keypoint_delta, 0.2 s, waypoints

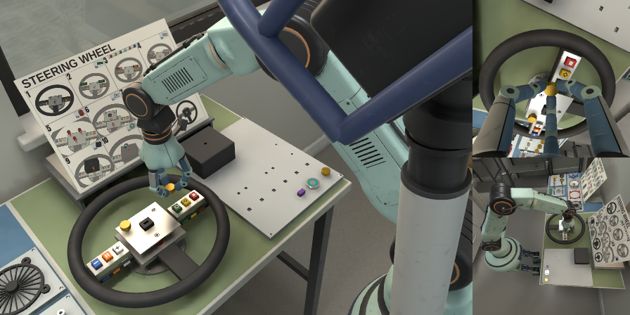R -187 708 682, 0 100 0, 57 0 -82, 19, tips 0 -18 146, 16 9 146, -15 9 146. Base. Camera 823, -3 68 74, 100 5 0

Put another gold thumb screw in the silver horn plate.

R483500487505500487493500514t500507497i489494495m510494494 B500500500
